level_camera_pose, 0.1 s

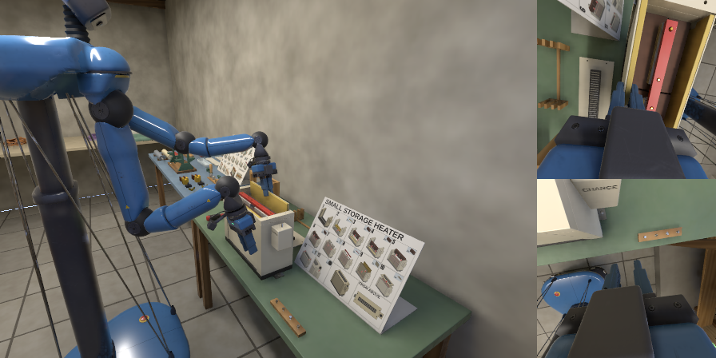R -60 521 817, 30 95 -2, 54 -18 -82, 27. L 1 437 1103, 17 94 -29, -86 0 -51, 12. Base. Camera 708, 0 32 95, 100 0 0
R485630454530595498554482418027 L500609526517594471414500449012 B500500500

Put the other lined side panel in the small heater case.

L500614526517594470414500450000
